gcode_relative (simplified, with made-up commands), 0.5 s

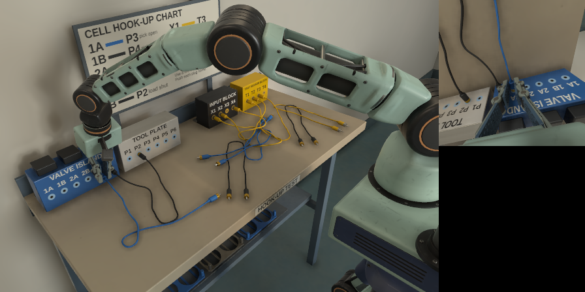R 675 352 56, 31 0 -95, 0 100 0, 13. Base. Camera -90 613 620, 61 -56 -55, -69 -72 -4

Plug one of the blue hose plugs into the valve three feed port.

G91 G1 X0.0 Y0.0 Z0.0 A-0.1 B0.1 C0.0 S24.9
